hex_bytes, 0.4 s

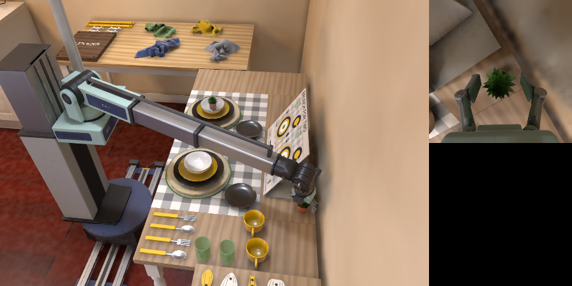R 300 1138 854, 16 96 21, 78 0 -63, 74. Camera 1181, -3 68 73, 100 4 0

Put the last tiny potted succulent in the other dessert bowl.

80080080C800800800A51
